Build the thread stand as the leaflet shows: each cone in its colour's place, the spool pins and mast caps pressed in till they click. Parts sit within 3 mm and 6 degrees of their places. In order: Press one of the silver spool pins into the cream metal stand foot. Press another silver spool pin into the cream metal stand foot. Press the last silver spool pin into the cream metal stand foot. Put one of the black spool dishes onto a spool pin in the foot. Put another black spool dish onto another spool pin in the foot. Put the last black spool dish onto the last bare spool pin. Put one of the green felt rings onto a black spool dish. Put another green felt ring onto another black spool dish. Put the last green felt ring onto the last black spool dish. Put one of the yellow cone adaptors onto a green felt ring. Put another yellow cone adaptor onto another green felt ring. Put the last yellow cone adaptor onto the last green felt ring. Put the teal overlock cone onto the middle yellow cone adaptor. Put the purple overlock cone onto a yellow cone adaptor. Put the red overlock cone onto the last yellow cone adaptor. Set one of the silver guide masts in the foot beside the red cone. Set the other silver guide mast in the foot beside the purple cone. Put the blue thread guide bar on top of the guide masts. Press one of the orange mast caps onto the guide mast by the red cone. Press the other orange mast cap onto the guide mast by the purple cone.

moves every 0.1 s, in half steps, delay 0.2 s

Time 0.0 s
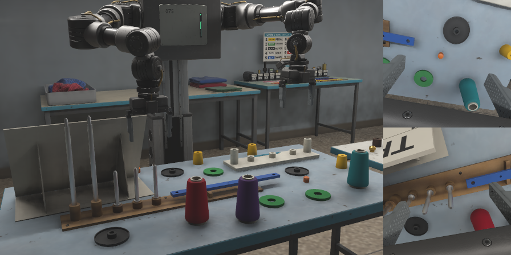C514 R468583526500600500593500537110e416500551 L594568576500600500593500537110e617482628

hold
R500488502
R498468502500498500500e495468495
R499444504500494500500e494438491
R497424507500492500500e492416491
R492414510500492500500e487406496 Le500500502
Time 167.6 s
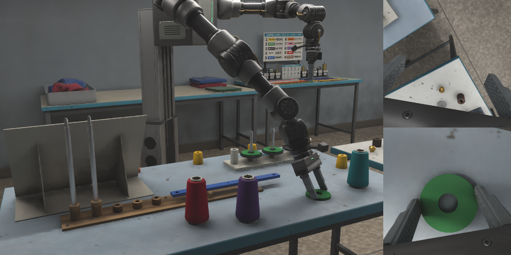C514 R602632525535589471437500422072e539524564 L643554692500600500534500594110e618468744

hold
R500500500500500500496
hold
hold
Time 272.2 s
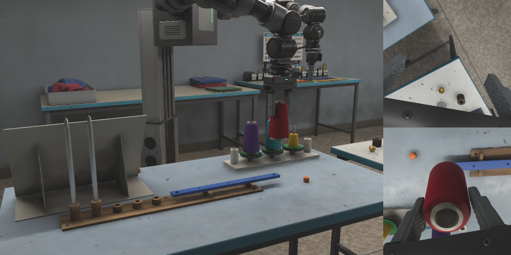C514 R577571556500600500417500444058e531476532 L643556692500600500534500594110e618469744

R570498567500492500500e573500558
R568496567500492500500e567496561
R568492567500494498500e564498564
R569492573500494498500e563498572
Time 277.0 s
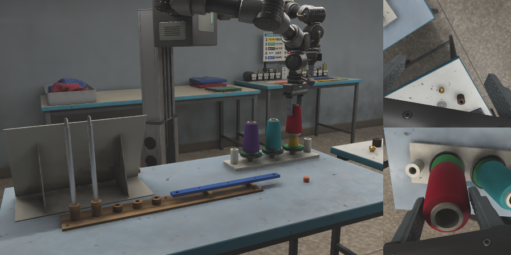C514 R607586628500600500425500434058e570487590 L643556692500600500534500594110e618469744

R500510500
R500510500
R500510500
R498510500
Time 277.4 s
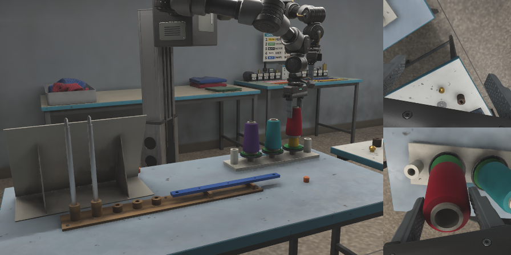C514 R607589628500600500425500434058e570488591 L643556692500600500534500594110e618469744

R498510500
R500510500
R500510500
R500508500
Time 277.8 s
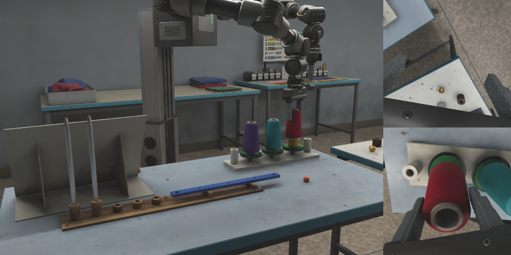C514 R607591628500600500425500434058e570490591 L643556692500600500534500594110e618469744

R500510500
R500510500
R498510500
R498510500
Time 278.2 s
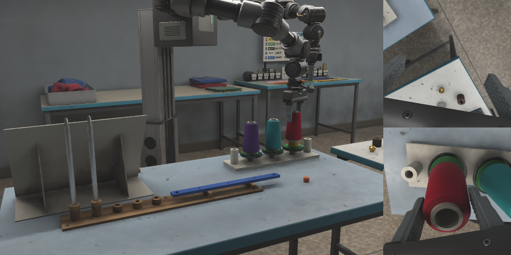C514 R607594628500600500425500434058e570492592 L643556692500600500534500594110e618469744

R500510500
R500508500
R500508500
R500508500
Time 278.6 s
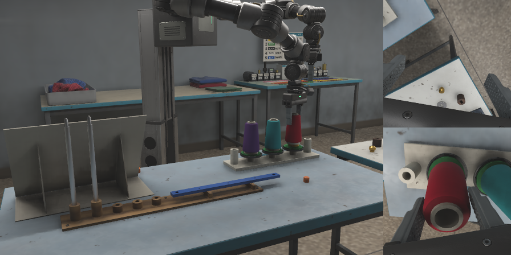C514 R607596628500600500425500434058e569494593 L643556692500600500534500594110e618469744

R498508500
R498506500
R500504500
R500502500
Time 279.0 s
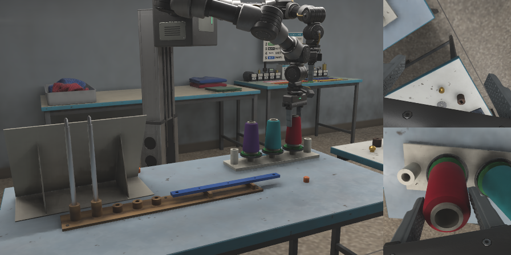C514 R607598628500600500425500434058e569495594 L643556692500600500534500594110e618469744

R500502500
R500504500
R500504500
R500504500
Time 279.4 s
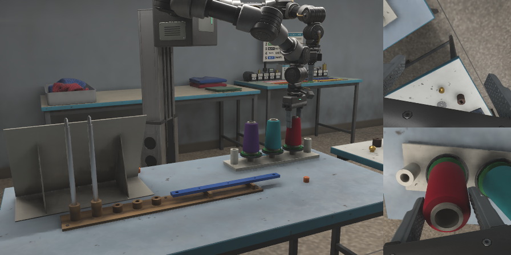C514 R607599628500600500425500434058e569496594 L643556692500600500534500594110e618469744

R500506498
R500500500
hold
hold
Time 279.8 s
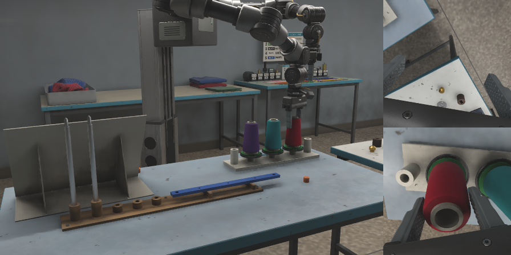C514 R607599628500600500425500434058e569496594 L642556692500600500534500594110e618469744

hold
hold
R500500500500500500522
hold
hold
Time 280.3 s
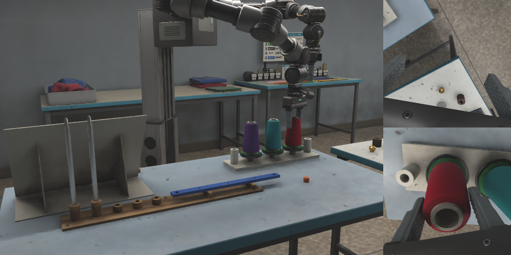C514 R607599628500600500425500434058e569496595 L643556692500600500534500594110e618469744

hold
hold
hold
hold
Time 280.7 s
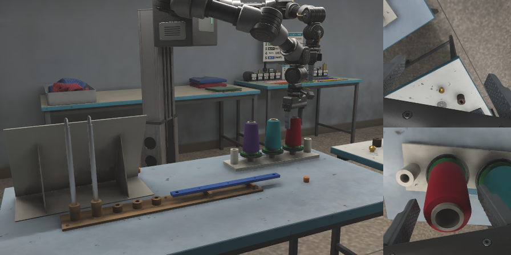C514 R607599628500600500425500434080e569496595 L643556692500600500534500594110e618469744

hold
R500478502
R498452502
R500424500
R497408496
R489408482500502500500
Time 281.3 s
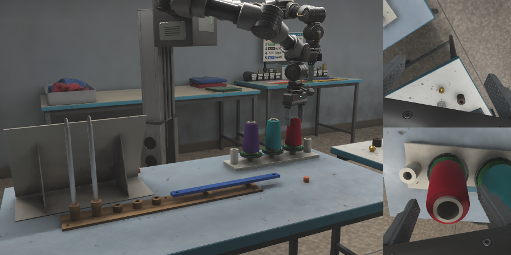C514 R607592628500600500425500434080e570489591 L643556692500600500534500594110e618469744

R474422466500504500500
R458448444500508502500
R447472428500510502500e469476416
R439486419500512502500e460482409
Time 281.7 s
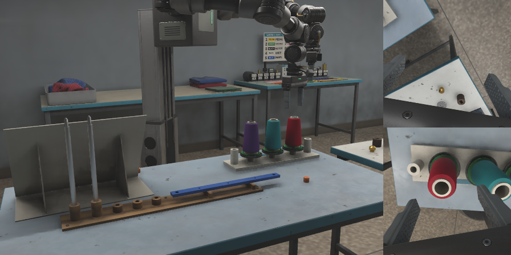C514 R603574623501600500423501436080e568479578 L643556692500600500534500594110e618469744

R439488417500512502500
R439488417500512502500
R439484419500512500500
R437484419500512500500
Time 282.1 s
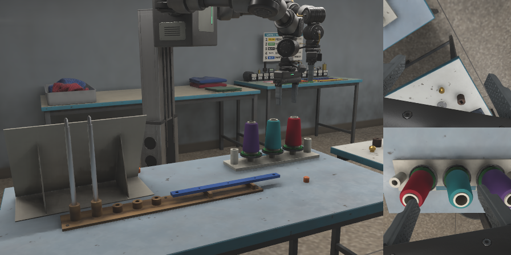C514 R591571606500600500418500443080e558475559 L643556692500600500534500594110e618469744

R438482421500512502500
R436484424500512502500
R436484424500512502500e428482435
R438484421500510500500e422480438
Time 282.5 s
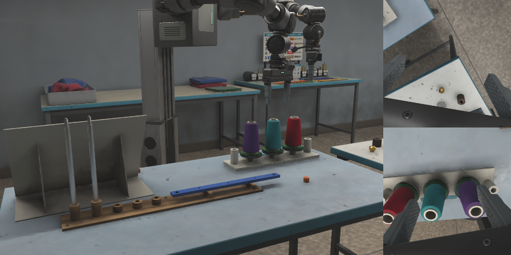C514 R577567589500600500413501451080e544473542 L643556692500600500534500594110e618469744

R437484419500510500500e417482441
R435486418500512502500
R435484418500512502500
R431484421500512500500
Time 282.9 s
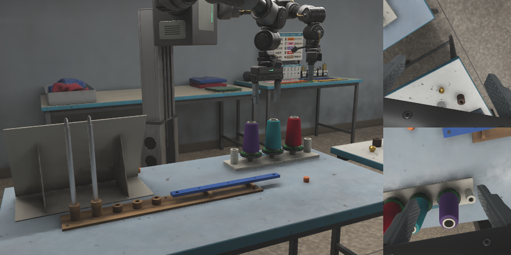C514 R564564571501600500409501458080e525469528 L643556692500600500534500594110e618469744

R428484425498512500500
R425488430498512500500
R423490432500512500500
R424490436500512500500
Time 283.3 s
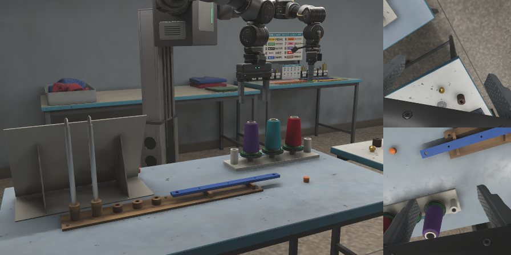C514 R549560554500600500406500467080e502468519 L643556692500600500534500594110e618469744

R422488438500514502500
R417486441500516502500
R411486444500516500500
R408490447498514500500
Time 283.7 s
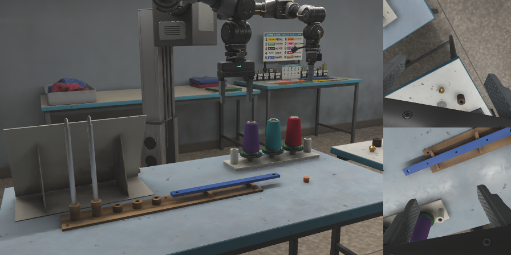C514 R532558540500600501403500476080e477468517 L643556692500600500534500594110e618469744

R408492447498514500500
R408494449500516500500
R409496455500516500500e398518532
R408494459500514502500e407514536
